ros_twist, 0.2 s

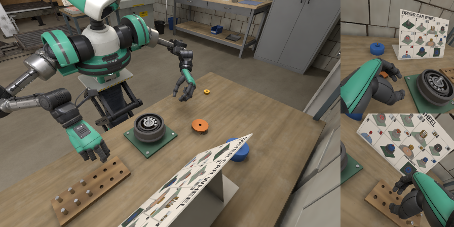R 533 -309 975, 0 0 -100, 99 12 0, 28, tips 15 25 124, 24 68 125, 7 69 125, -10 41 66, -22 39 60. L 510 102 993, 0 -74 -67, -100 0 0, 28, tips 15 -25 124, 24 -68 125, 6 -68 125, -10 -41 66, -22 -40 60. Base. Camera 942 -368 1471, -53 51 -68, 69 72 0

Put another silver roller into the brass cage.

right_twist: {linear: {x: 0.011, y: -0.250, z: -0.074}, angular: {x: 0.00, y: 0.01, z: 0.41}}
right_gripper: {position: 0.028}
right_thumb: {thumb_x: 0.000, thumb_y: 0.000, thumb_z: 0.000}
right_index: {index_x: 0.000, index_y: 0.000, index_z: 0.000}
right_middle: {middle_x: 0.000, middle_y: 0.000, middle_z: 0.000}
right_ring: {ring_x: 0.000, ring_y: 0.000, ring_z: 0.000}
right_little: {little_x: 0.000, little_y: 0.000, little_z: 0.000}
left_twist: {linear: {x: 0.000, y: 0.000, z: 0.000}, angular: {x: 0.00, y: 0.00, z: 0.00}}
left_gripper: {position: 0.028}
left_thumb: {thumb_x: 0.000, thumb_y: 0.000, thumb_z: 0.000}
left_index: {index_x: 0.000, index_y: 0.000, index_z: 0.000}
left_middle: {middle_x: 0.000, middle_y: 0.000, middle_z: 0.000}
left_ring: {ring_x: 0.000, ring_y: 0.000, ring_z: 0.000}
left_little: {little_x: 0.000, little_y: 0.000, little_z: 0.000}
cmd_vel: {linear: {x: 0.000, y: 0.000}, angular: {z: 0.00}}
